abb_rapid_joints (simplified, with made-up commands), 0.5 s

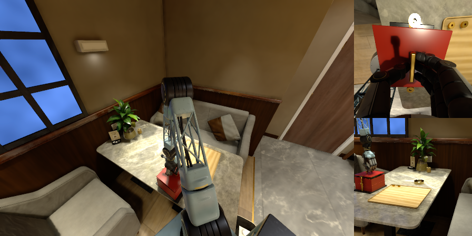R joints 21 40 3 133 -35 7 89, 498 -163 187, 2 -5 -100, 28 -96 5, 8, tips 0 -18 175, 30 14 178, 0 14 178, -30 13 178. Torso joints 668. Base. Camera 12 150 1089, 67 -50 -55, -60 -80 0
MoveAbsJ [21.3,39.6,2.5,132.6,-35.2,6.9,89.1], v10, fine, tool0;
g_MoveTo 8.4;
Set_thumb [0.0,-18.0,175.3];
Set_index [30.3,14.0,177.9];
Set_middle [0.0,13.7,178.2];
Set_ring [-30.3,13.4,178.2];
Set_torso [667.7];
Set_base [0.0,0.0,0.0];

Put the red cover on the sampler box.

MoveAbsJ [19.8,41.5,1.0,132.2,-35.1,5.2,89.4], v30, fine, tool0;
g_MoveTo 0.0;
Set_thumb [0.0,-0.2,167.4];
Set_index [30.3,3.2,173.8];
Set_middle [0.0,4.0,173.9];
Set_ring [-30.3,3.4,174.6];
Set_base [0.0,-0.1,0.0];
